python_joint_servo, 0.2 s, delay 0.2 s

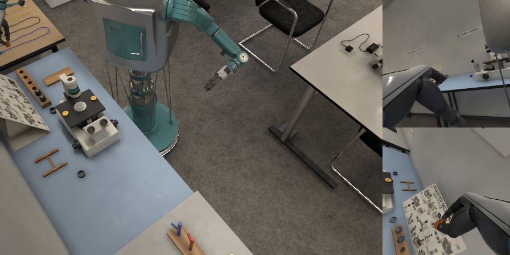R joints 60 121 -62 129 90 -44 20, 312 -481 406, 0 -1 -100, 100 -6 0, 3, tips 16 34 124, 17 59 125, 6 45 63. L joints -46 4 59 82 123 -94 -88, 45 399 150, 46 -58 -67, -83 -1 -55, 96, tips 15 12 123, 21 -106 124, 4 -106 125. Torso joints 423. Base. Camera 1173 556 1471, -54 -11 -84, -28 96 6
right.servo_j([1.054, 2.116, -1.082, 2.252, 1.565, -0.770, 0.350])
right.gripper.move(0.003)
right.move_thumb(0.016, 0.034, 0.124)
right.move_index(0.017, 0.059, 0.125)
right.move_middle(0.006, 0.045, 0.063)
left.servo_j([-0.806, 0.070, 1.031, 1.427, 2.152, -1.638, -1.532])
left.gripper.move(0.096)
left.move_thumb(0.015, 0.012, 0.123)
left.move_index(0.021, -0.106, 0.124)
left.move_middle(0.004, -0.106, 0.125)
torso.move(0.423)
base.move(0.000, 0.000, 0.000)

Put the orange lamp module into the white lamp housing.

right.servo_j([1.064, 1.904, -0.849, 2.335, 1.638, -0.965, 0.306])
right.gripper.move(0.000)
right.move_thumb(0.017, 0.046, 0.120)
right.move_index(0.018, 0.047, 0.121)
